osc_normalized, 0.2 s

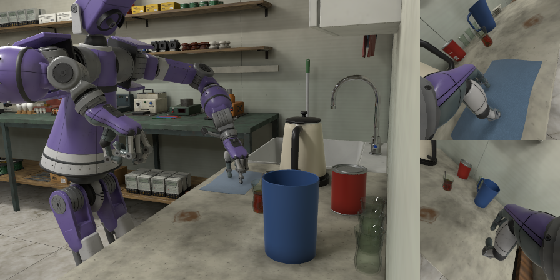R 391 -370 206, 0 0 -100, 98 21 0, 11, tips 17 28 106, 17 66 108, 6 43 74, -10 40 66. L 409 210 15, 0 0 -100, -78 62 0, 41, tips 15 -9 124, 15 -85 125, 6 -44 74, -10 -40 66. Camera 888 -1010 415, -42 89 -20, 91 42 -4

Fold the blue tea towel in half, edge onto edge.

[0.000, 0.000, 0.000, 0.000, 0.000, 0.000, 0.76, 0.000, 0.000, 0.000, 0.000, 0.000, 0.000, 0.000, 0.000, 0.000, 0.000, 0.000, 0.000, -0.088, -0.030, -0.010, 0.000, 0.000, 0.000, 0.14, 0.000, 0.000, 0.000, 0.000, 0.000, 0.000, 0.000, 0.000, 0.000, 0.000, 0.000, 0.000]
